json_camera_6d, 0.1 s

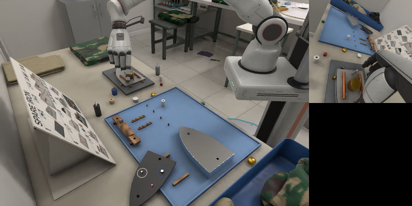R -133 -163 1000, 2 79 61, 10 61 -79, 99, tips 21 -15 175, 22 148 176, 9 62 105, -14 57 94, -30 55 85. Base. Camera 551, -2 -79 -61
{"arm": {"position": [-0.133, -0.163, 1.000], "rotation": [0.995, -0.076, 0.066, 0.099, 0.609, -0.787], "gripper": 0.099, "thumb": [0.021, -0.015, 0.175], "index": [0.022, 0.148, 0.176], "middle": [0.009, 0.062, 0.105], "ring": [-0.014, 0.057, 0.094], "little": [-0.030, 0.055, 0.085]}, "base": [0.000, 0.000, 0.000]}

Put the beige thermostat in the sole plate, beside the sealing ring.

{"arm": {"position": [-0.137, -0.177, 0.976], "rotation": [0.996, -0.070, 0.060, 0.090, 0.610, -0.788], "gripper": 0.080, "thumb": [0.021, -0.001, 0.176], "index": [0.022, 0.132, 0.178], "middle": [0.009, 0.062, 0.106], "ring": [-0.014, 0.057, 0.094], "little": [-0.030, 0.056, 0.084]}, "base": [0.000, 0.000, 0.000]}
